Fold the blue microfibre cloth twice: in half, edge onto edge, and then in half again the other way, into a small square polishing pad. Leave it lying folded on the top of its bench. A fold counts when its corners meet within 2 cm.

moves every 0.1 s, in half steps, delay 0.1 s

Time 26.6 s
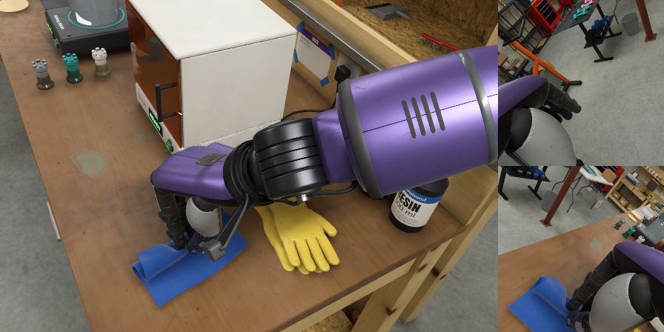C544 R485668368497600502425496566000t527566717i538591721m507587719r478588713l452592691e627542333 L395640187500600500597500474168t526519716i537318718m507317719r478316713l451319680e423592059

hold
Rt502527490m500493496
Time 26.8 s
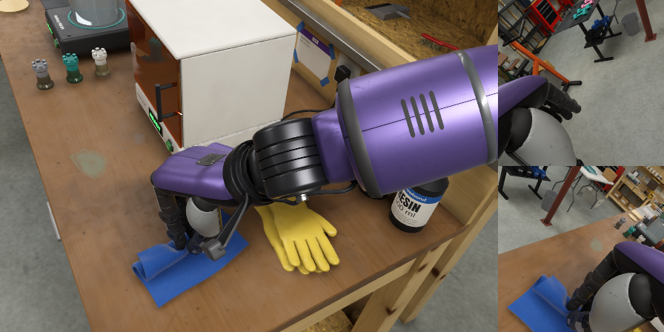C544 R485668368497600502425497566000t527566717i538591721m507587719r478588713l452592691e626542333 L395640187500600500597500474168t526519716i537318718m507317719r478316713l451319680e423592059

Rt501515494i498495497m500504498r499509501l498508501
Rt500491499i499515501m500519500r499522501l498524501
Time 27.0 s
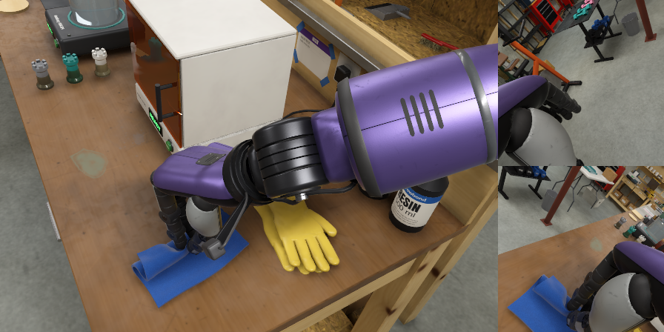C544 R485668368497600502425497566000t527566717i538591721m507587719r478588713l452592691e626542333 L395640187500600500597500474168t526519716i537318718m507317719r478316713l451319680e423592059

Rt499473501i499528500m500528501r500529501l499532500
Rt500469502i500532499m500532501r501529500l502525499
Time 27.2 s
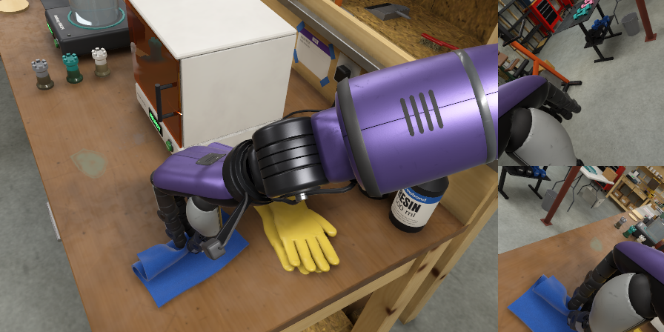C544 R485668368497600502425497566001t527567715i537595720m507593718r477598714l450602692e626542333 L395640187500600500597500474168t526519716i537318718m507317719r478316713l451319680e423592059

Rt499480501i500520498r501517499l502513499
Rt500494500i500508499l501506499
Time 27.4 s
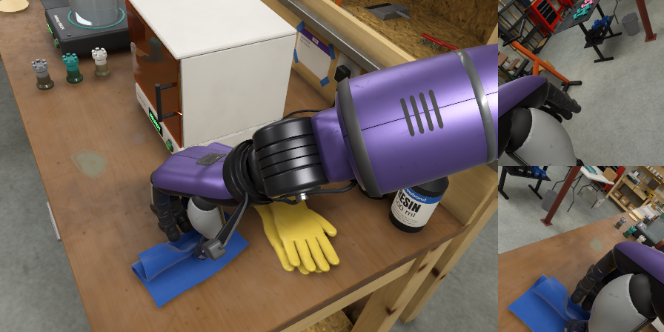C544 R485668368497600502425497566046t527544717i537617720m507615719r478619714l451624692e626542333 L395640187500600500597500474168t526519716i537318718m507317719r478316713l451319680e423592059

Rr500501499
Rt500501500
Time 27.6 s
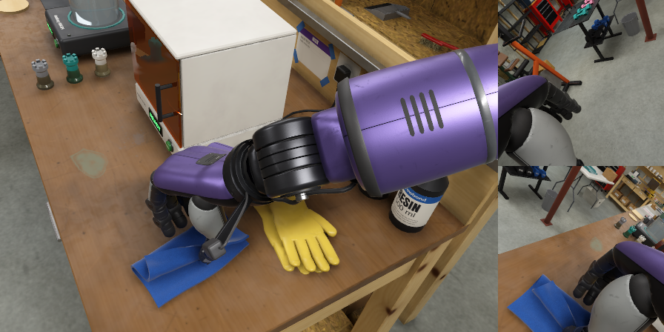C544 R485668368497600502425497566061t526538717i537625719m507625719r478626713l452628691e626542333 L395640187500600500597500474168t526519716i537318718m507317719r478316713l451319680e423592059

hold
hold
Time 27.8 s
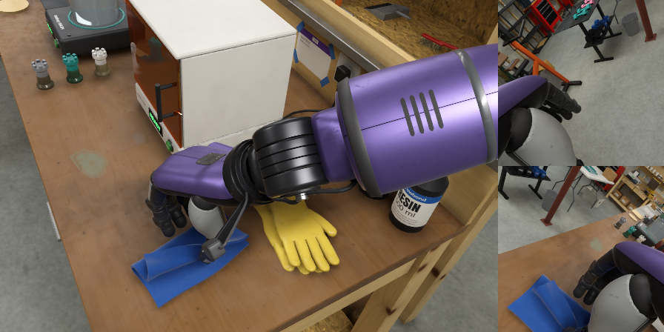C544 R485668368497600502425497566061t526538717i537625719m507625719r478626713l452629691e626542333 L395640187500600500597500474168t526519716i537318718m507317719r478316713l451319680e423592059

Re474520515
Re467504511
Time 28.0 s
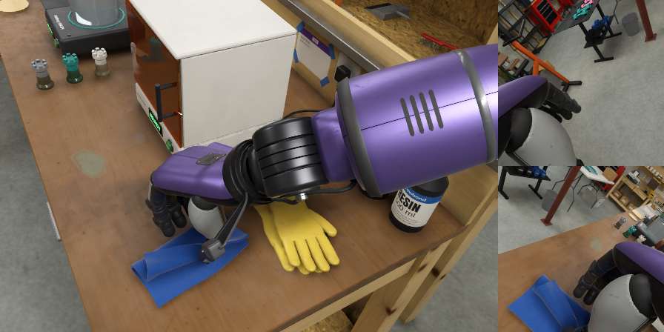C544 R485668368497600502425497566060t526539717i537625719m507625719r478626713l452630691e626542333 L395640187500600500597500474168t526519716i537318718m507317719r478316713l451319680e423592059

Re463496509
Re461492508
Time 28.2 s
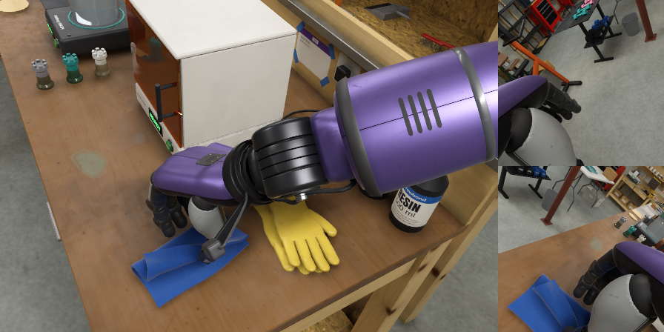C544 R485669368498600502425497566060t526539717i537625719m507625719r478626713l452630691e625540333 L395640187500600500597500474168t526519716i537318718m507317719r478316713l451319680e423592059

Re460490506
R503496500e459488505
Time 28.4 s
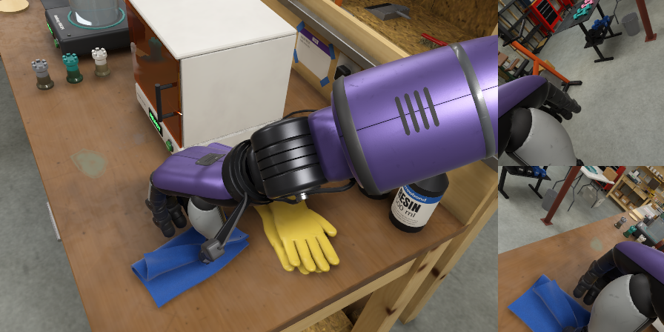C544 R485668368498600502425497566060t526539717i537625719m507625719r478626713l452630691e622534331 L395640187500600500597500474168t526519716i537318718m507317719r478316713l451319680e423592059

Re456488504
Re453486504
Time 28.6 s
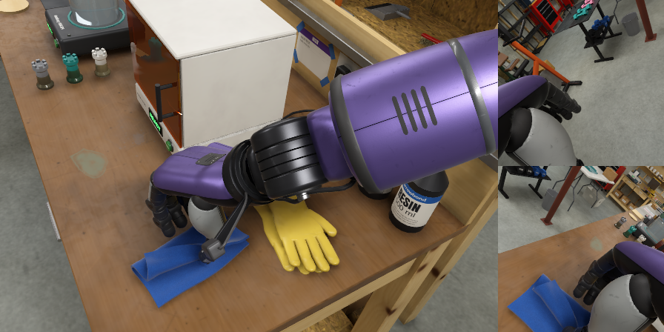C544 R485669368498600502425497566060t526539717i537625719m507625719r478626713l452630691e619531330 L395640187500600500597500474168t526519716i537318718m507317719r478316713l451319680e423592059

R503498497e453488504
Re461500508
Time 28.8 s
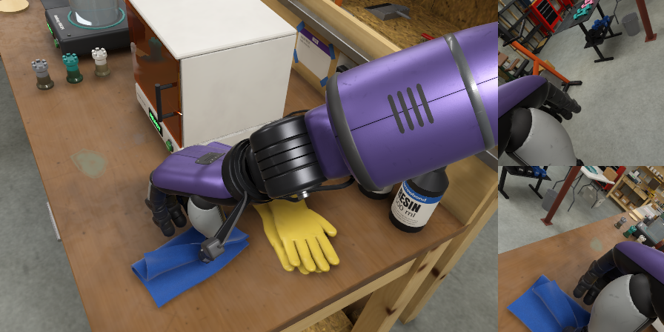C544 R485668368498600502425497566060t526539717i537625719m507625719r478626713l452630691e617528329 L395640187500600500597500474168t526519716i537318718m507317719r478316713l451319680e423592059

R504500496
R509500492
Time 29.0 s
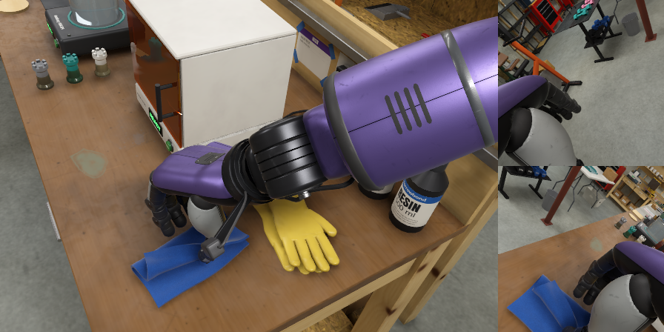C544 R485668368498600502425497566060t526539717i537625719m507625719r478626713l452630691e616527329 L395640187500600500597500474168t526519716i537318718m507317719r478316713l451319680e423592059

R513500488
R523498477
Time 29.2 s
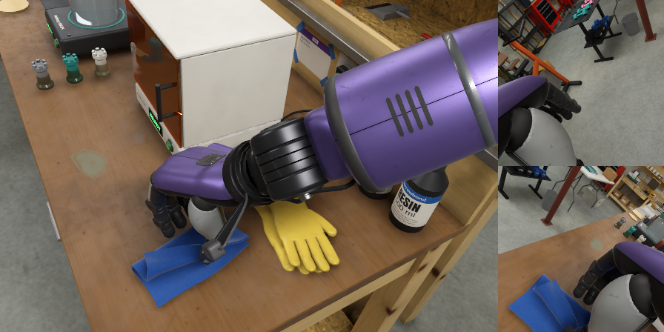C544 R485669368498600502425497566060t526539717i537625719m507625719r478626713l452630691e617527329 L395640187500600500597500474168t526519716i537318718m507317719r478316713l451319680e423592059

R532498464
R544498453
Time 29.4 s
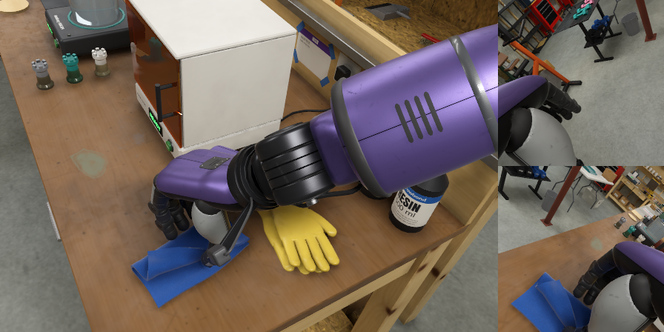C544 R487669366497600502425496566060t526539717i537625719m507625719r478626713l452630691e619527328 L395640187500600500597500474168t526519716i537318718m507317719r478316713l451319680e423592059

R547496448
R547492450
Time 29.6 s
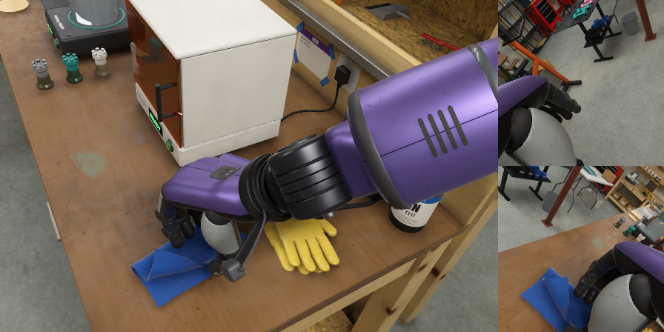C544 R491669361496600503425495566060t526539717i537625719m507625719r478626713l452630691e624527327 L395640187500600500597500474168t526519716i537318718m507317719r478316713l451319680e423592059

R541486456499498496500
R528466468498486494500e462440472
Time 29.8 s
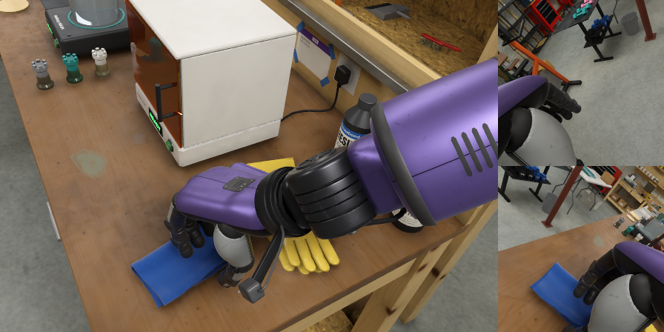C544 R495668355495600503425494566060t526539717i537625719m507625719r478626713l452630691e629526325 L395640187500600500597500474168t526519716i537318718m507317719r478316713l451319680e423592059

R514452477498472491500
R501458486498466491500
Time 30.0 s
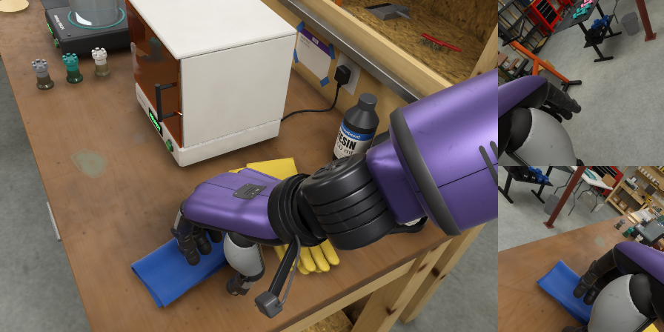C544 R498665352495600504423494563060t526539717i537625719m507625719r478626713l452630691e631522321 L395640187500600500597500474168t526519716i537318718m507317719r478316713l451319680e423592059

R498478491498464494500e375402458
R497494497499466496500
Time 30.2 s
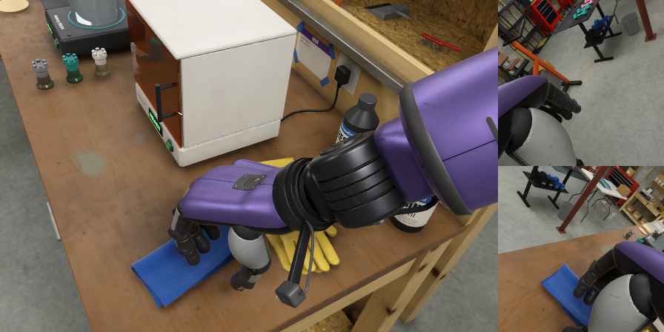C544 R498660350498600503415497552060t526539717i537625719m507625719r478626713l452630691e627512315 L395640187500600500597500474168t526519716i537318718m507317719r478316713l451319680e423592059

R493494498499466499500
R492494497499466499500
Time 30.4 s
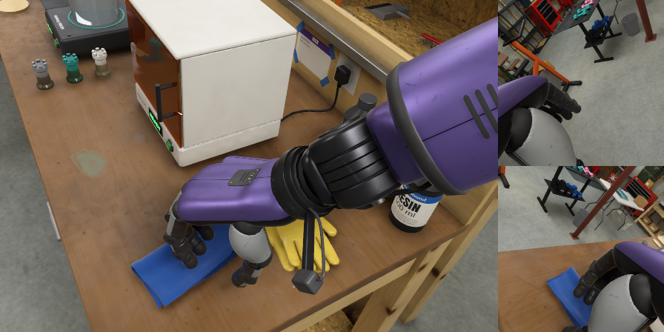C544 R498660349499600502408499540060t526539717i537625719m507625719r478626713l452630691e615501309 L395640187500600500597500474168t526519716i537318718m507317719r478316713l451319680e423592058

R489494496501466499500
R486496496500468497500e384490490
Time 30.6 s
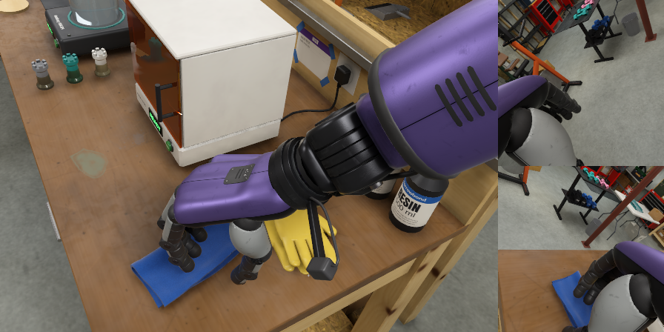C544 R497659349500600501404499527060t526539717i537625719m507625719r478626713l452630691e602494304 L395640187500600500597500474168t526519716i537318718m507317719r478316713l451319680e423592059

R486496499500468497500e405504501
R484496500500468497500e419514511
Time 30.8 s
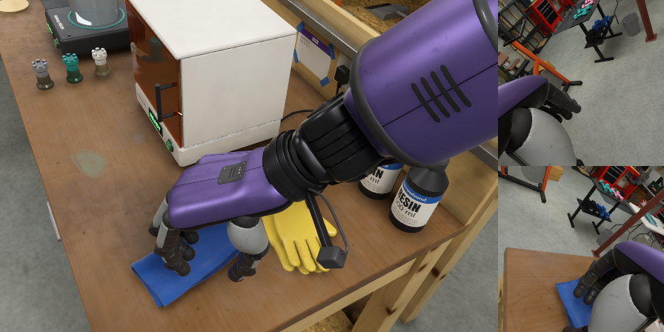C544 R495659349501600502401501511060t526539717i537625719m507625719r478626713l452630691e591492302 L395640187500600500597500474168t526519716i537318718m507317719r478316713l451319680e423592058

R482498500500468497500e431522518
R479498503500468497500
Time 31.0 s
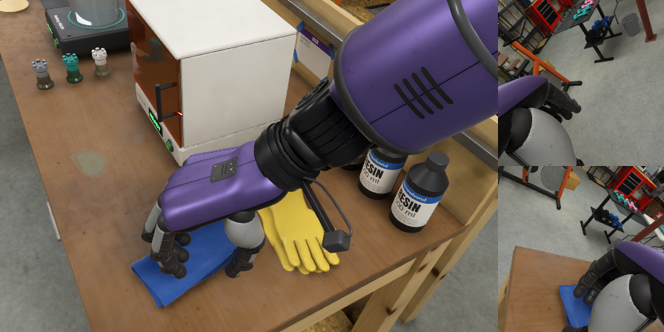C544 R494659348501600502400501501060t526539717i537625719m507625719r478626713l452630691e588493302 L395640187500600500597500474168t526519716i537318718m507317719r478316713l451319680e423592059

R477496504500468497500
R474496504500468500500
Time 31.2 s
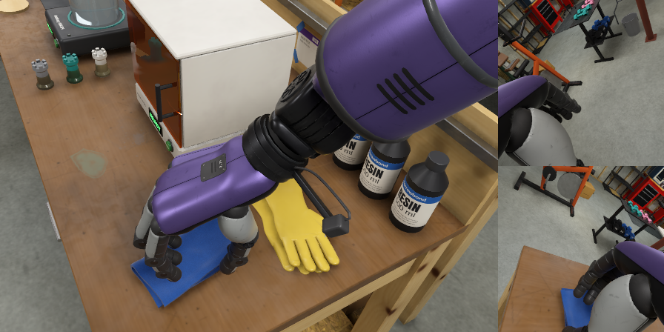C544 R491659349503600502401503489060t526539717i537625719m507625719r478626713l452630691e584494304 L395640187500600500597500474168t526519716i537318718m507317719r478316713l451319680e423592058

R471496504500466500500
R471500507501466499500
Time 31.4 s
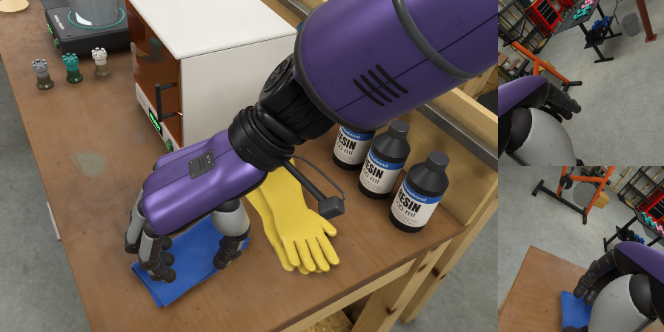C544 R487659349503600502404504473060t526539717i537625719m507625719r478626713l452630691e576497306 L395640187500600500597500474168t526519716i537318718m507317719r478316713l451319680e423592058

R467498508500468497500
R464498508500468497500
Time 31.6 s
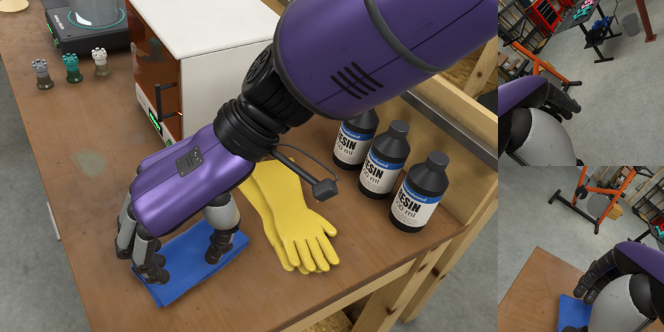C544 R485659350504600503407505463060t526539717i537625719m507625719r478626713l452630691e574498306 L395640187500600500597500474168t526519716i537318718m507317719r478316713l451319680e423592058

R461498508501468499500
R467500508500472500500
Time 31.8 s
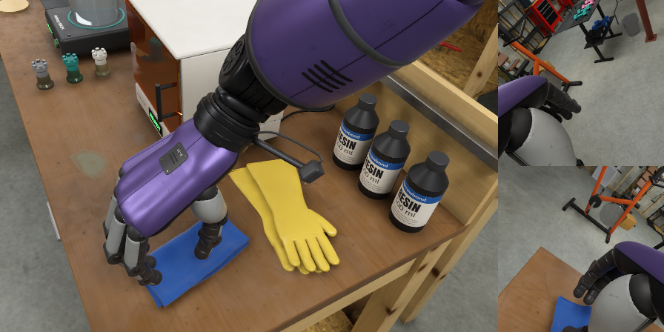C544 R481658351505600503413506451060t526539717i537625719m507625719r478626713l452630691e568501308 L395640187500600500597500474168t526519716i537318718m507317719r478316713l451319680e423592058

R471500507500478500500
R477498507501484501500
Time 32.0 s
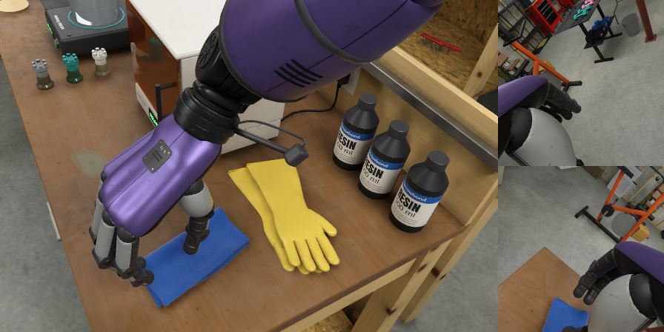C544 R477659352506600504421507439060t526539717i537625719m507625719r478626713l452630691e560506310 L395640187500600500597500474168t526519716i537318718m507317719r478316713l451319680e423592058

R484498503501490501500
R493496501501496501500
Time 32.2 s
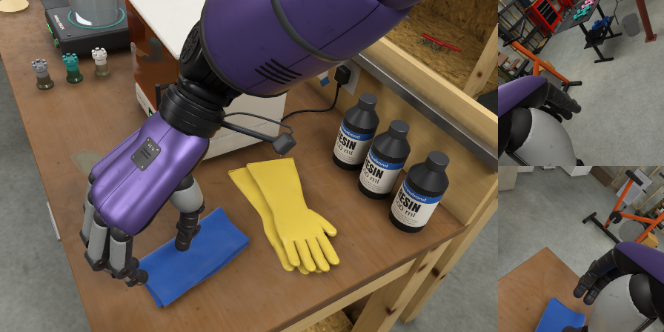C544 R475659352506600504424507435060t526539717i537625719m507625719r478626713l452630691e559507310 L395640187500600500597500474168t526519716i537318718m507317719r478316713l451319680e423592058

R500498500
hold
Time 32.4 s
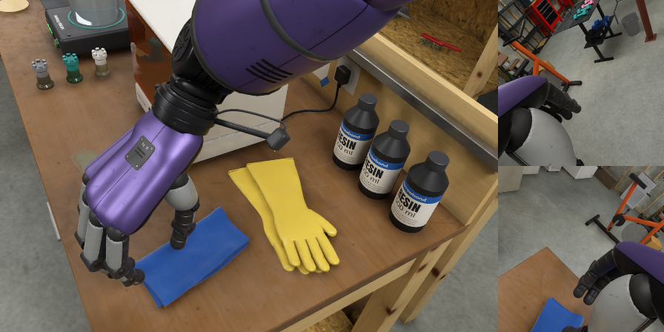C544 R473659352506600504426507433060t526539717i537625719m507625719r478626713l452630691e558508311 L395640187500600500597500474168t526519716i537318718m507317719r478316713l451319680e423592059

hold
hold
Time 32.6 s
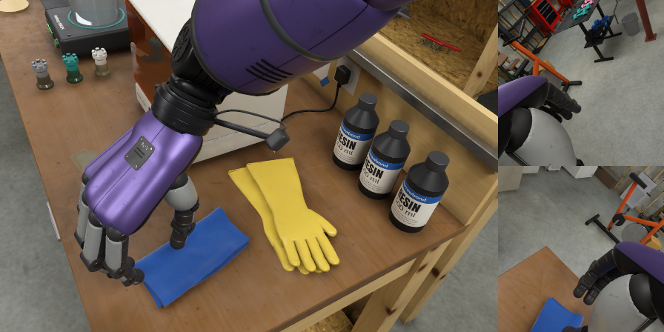C544 R473659352506600505425507434060t526539717i537625719m507625719r478626713l452630691e558508311 L395640187500600500597500474168t526519716i537318718m507317719r478316713l451319680e423592059

hold
R503514500t500504500i500495500m500496500r500495500l500495500
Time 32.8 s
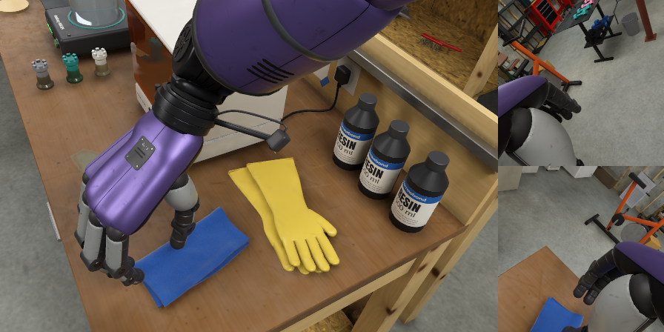C544 R473659353505600505425507434060t526539717i537625719m507625719r478626713l452630691e558507311 L395640187500600500597500474168t526519716i537318718m507317719r478316713l451319680e423592059

R503534500
R503548500i500495500m500496500r500495500l500495500
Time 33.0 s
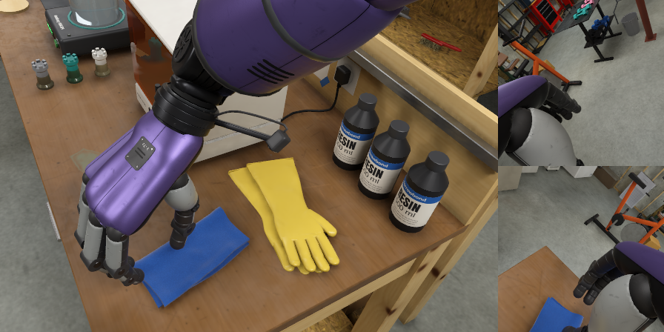C544 R473661352505600505425507434056t527541717i537622719m507623719r478623713l452627691e557509312 L395640187500600500597500474168t526519716i537318718m507317719r478316713l451319680e423592059

R503548500t500503500i500496500m500496500r500496500l500496500
R501538499m500496500
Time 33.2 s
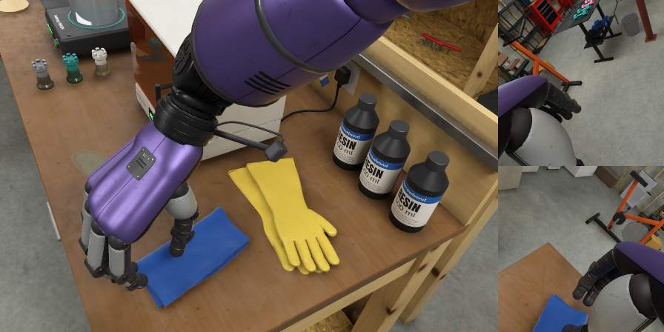C544 R473665353506600505425507434052t527542717i537620719m507621719r478621713l452625691e557511313 L395640187500600500597500474168t526519716i537318718m507317719r478316713l451319680e423592059

R503528497t500503500r500499500e465536515
R503518497t500501500i500499500m499500500
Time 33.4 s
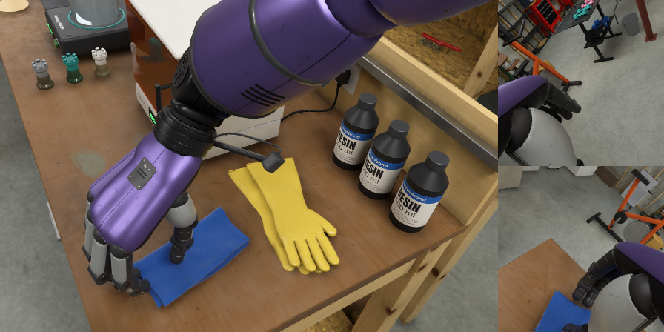C544 R473671353506600504425507434047t527544717i537617719m507618719r478618713l451622691e555514315 L395640187500600500597500474168t526519716i537318718m507317719r478316713l451319680e423592059

R501512499t500506499i500496499m500499500r500495500l500495500
R503504500t499500500i500499500m500500501r500497500l500497500
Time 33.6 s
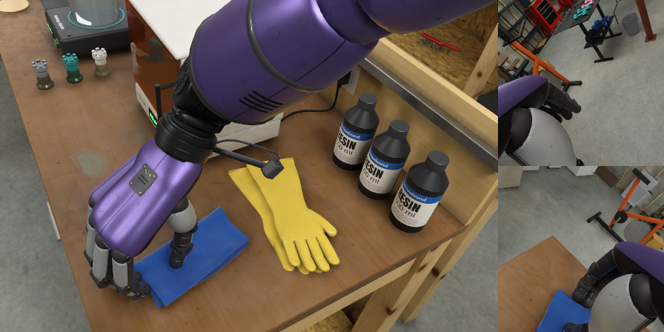C544 R473672352506600504425507434046t527545717i537617719m507618719r478618713l452622691e555515316 L395640187500600500597500474168t526519716i537318718m507317719r478316713l451319680e423592059

Rt500504500i500498500m500499500r500495500l500495500
Rt500507499i500496499m500498499
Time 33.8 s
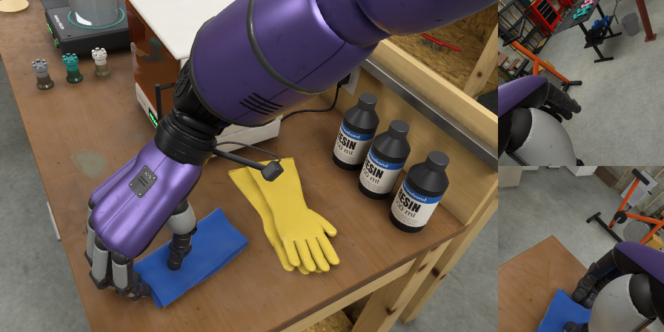C544 R473673352505600504425507434043t527547717i537615719m507618719r478615713l451619691e555515316 L395640187500600500597500474168t526519716i537318718m507317719r478316713l451319680e423592059

Rm500497499r500497500
Rt500503500i500497500r500498500l501498500
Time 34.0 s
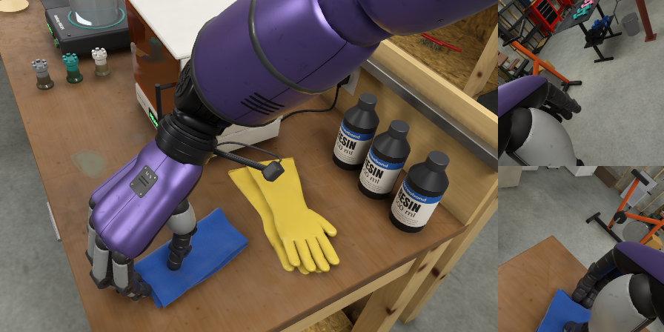C544 R473673352505600504425507434038t527551717i537613718m507616719r478613713l451616691e555515316 L395640187500600500597500474168t526519716i537318718m507317719r478316713l451319680e423592059

Rt500499500i500500501
Rr500498500l500498500
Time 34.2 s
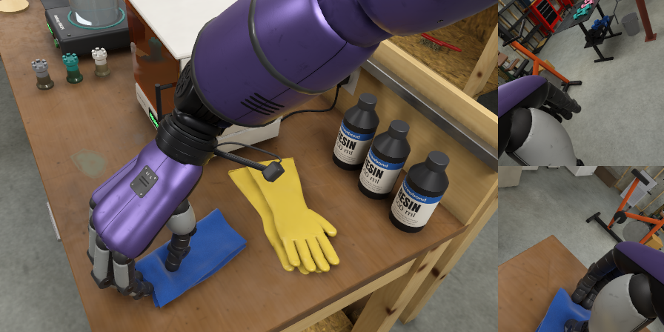C544 R473673352505600504425507434035t527552717i537612718m507615718r478612713l452615691e555515316 L395640187500600500597500474168t526519716i537318718m507317719r478316713l451319680e423592059

Rt500498500r500498500l500498500
hold
Rt500506499i500497499m500497500
R507500502t501516496i500492498m500495499
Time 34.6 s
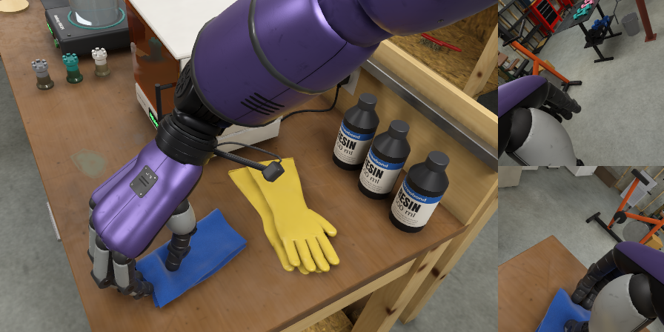C544 R473673352505600504425507434036t527551716i537612719m507615718r478610713l452613691e555515316 L395640187500600500597500474168t526519716i537318718m507317719r478316713l451319680e423592059

R508500503t502525493i499487496m500493498
R505498503t502521494i499489497m500494498r500499500l500499500
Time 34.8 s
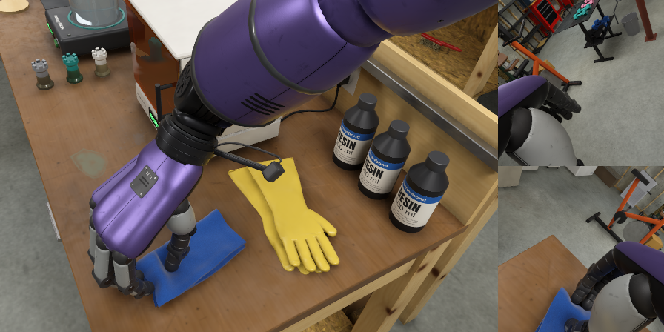C544 R474673353505600505425507434021t527561714i537606717m507611718r478610713l452613691e556515316 L395640187500600500597500474168t526519716i537318718m507317719r478316713l451319680e423592059

R505498503i500493499m500495499r500498500l500498500
R505498503t501507498i500495499r500497500l500497500
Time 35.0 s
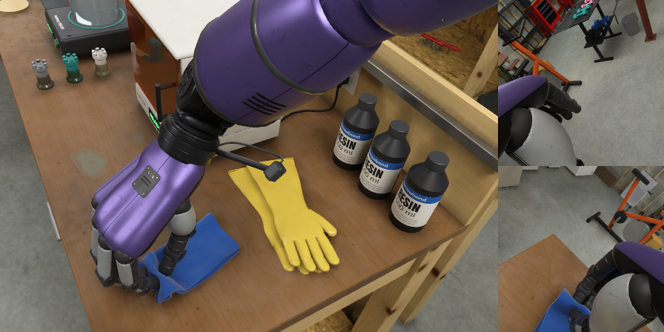C544 R474673353505600505425507434007t528571711i536601716m507608717r478609713l452613691e556515316 L395640187500600500597500474168t526519716i537318718m507317719r478316713l451319680e423592059

R507498502t501508498i500493499m500496500r500496500l500497500
R507498502t501509498i500493498l500497500
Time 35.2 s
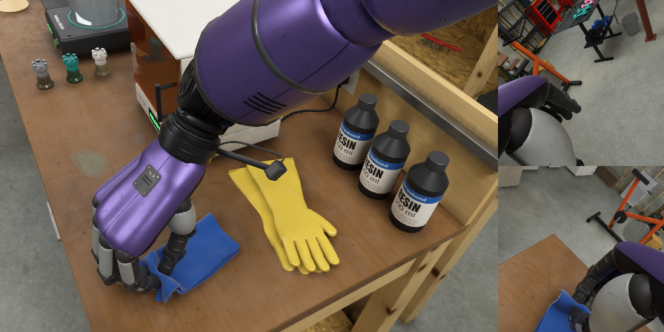C544 R474673353505600505425507434005t528572712i536601717m507606717r478608713l452611691e556515316 L395640187500600500597500474168t526519716i537318718m507317719r478316713l451319680e423592059

R507500502t500510497i500492498m500496499r500497500l500497500
R507500505t500511497i500491498m500497500r500497500l500497500
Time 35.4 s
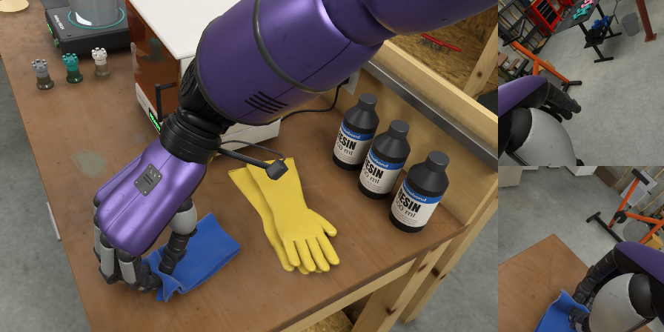C544 R475673354505600505425507434004t528572712i537601717m507603717r478605713l452608691e556515317 L395640187500600500597500474168t526519716i537318718m507317719r478316713l451319680e423592059

R507500505i499490498m500497500l500497500
R507500502t501511497m500497500r500498500
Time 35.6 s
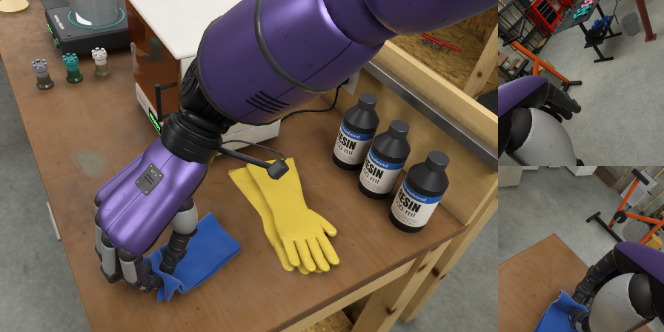C544 R475673354505600505425507434003t528573712i537601717m507602716r478603713l452607691e556515317 L395640187500600500597500474168t526519716i537318718m507317719r478316713l451319680e423592059

R507500502t501513496i499488497m500496499r500497500l500497500
R508500503m500496499
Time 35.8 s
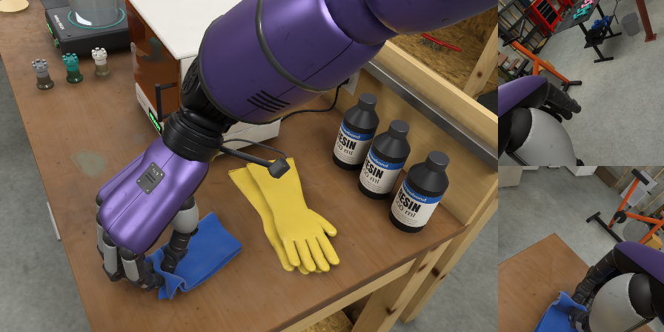C544 R475673354505600505425507434002t528572713i536601718m507601717r478602713l452605691e557515317 L395640187500600500597500474168t526519716i537318718m507317719r478316713l451319680e423592059

R507500505t501514495i500487496m500496499r500497500l500497500
R507500505t501515495i500487496m500496500r500498500
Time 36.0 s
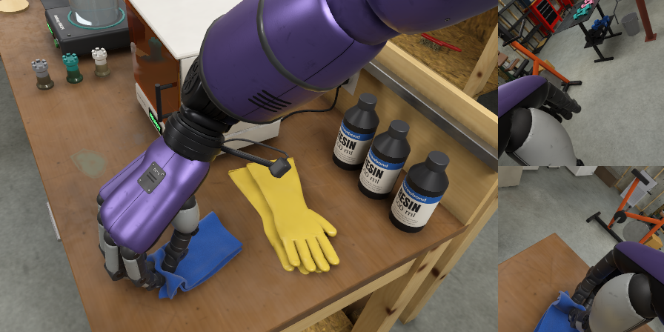C544 R476673355505600505425507434001t528572714i536600718m507599717r478600713l452603691e557516317 L395640187500600500597500474168t526519716i537318718m507317719r478316713l451319680e423592059

Ri499486496r500498500l500498500
R506500500t501516495m501496499
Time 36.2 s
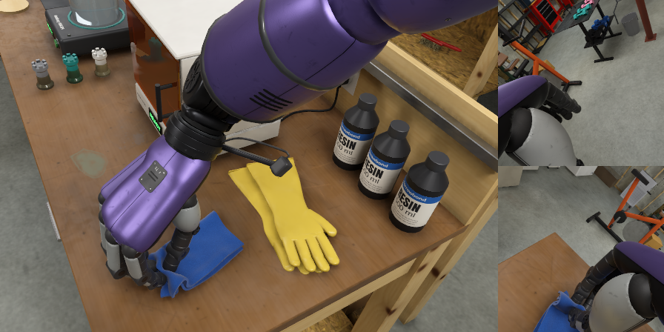C544 R476673355505600505425507434001t528572714i537600719m507599717r478599713l452602691e557516317 L395640187500600500597500474168t526519716i537318718m507317719r478316713l451319680e423592059

R506494500499500501500t501517494i499485495m501496498r500498500l500498500
R508484503497500503500m500495499r500498500l500498500
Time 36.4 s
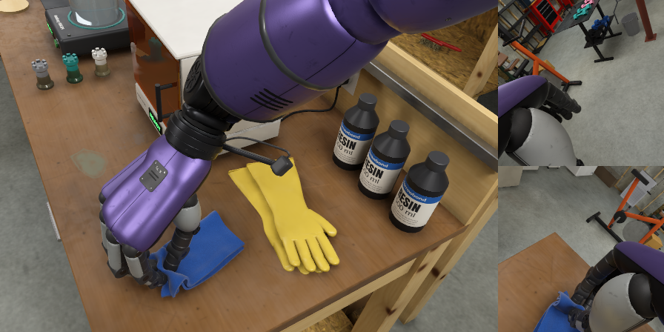C544 R476673355505600504425507434001t528572714i536600719m507598718r478598713l452601691e557516317 L395640187500600500597500474168t526519716i537318718m507317719r478316713l451319680e423592059

R512474508497498505500t501518494i499484495r500498500l500498500
R516468512495498507500
